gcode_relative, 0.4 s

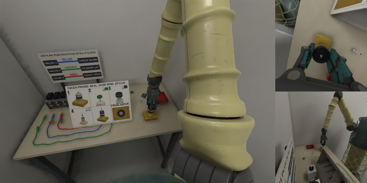R 498 -498 125, 1 0 -100, 91 -42 0, 48. Base. Head -40 40. Camera 116 -55 738, 59 -49 -64, -64 -77 0

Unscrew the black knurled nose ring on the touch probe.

G91 G1 X-0.7 Y-0.1 Z-1.1 A-0.2 B-0.2 C-22.6 S62.3
